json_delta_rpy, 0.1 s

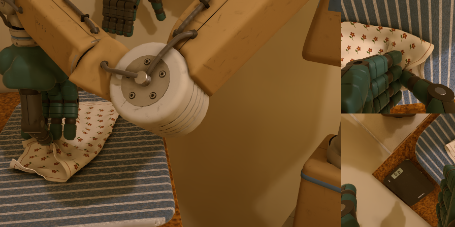R 646 4 266, 0 0 -100, 0 100 0, 156, tips 0 -96 181, 43 93 184, 14 93 184, -14 93 184, -43 93 184. L 491 449 155, 2 0 -100, -60 80 -1, 0, tips 0 15 181, 43 -3 184, 14 -3 184, -14 -3 184, -43 -3 183. Camera -94 785 515, 56 -69 -46, -78 -62 -1

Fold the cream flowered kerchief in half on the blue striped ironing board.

{"right": {"position": {"x": 0.0, "y": -0.1, "z": 0.0}}, "left": {"position": {"x": 2.9, "y": -6.0, "z": 6.9}, "rotation": {"roll": 0.5, "pitch": -1.1, "yaw": 0.0}}}
